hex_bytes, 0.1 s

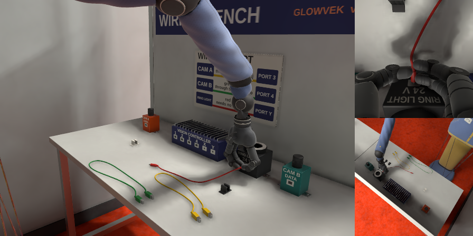R 248 480 981, 6 100 6, -61 -1 79, 2, tips 0 -14 158, 15 7 162, -15 13 161. Base. Camera 518, 0 28 96, 100 -1 0

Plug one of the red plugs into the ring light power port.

7F4802800800800800FFF800800800800800800800800800800800800
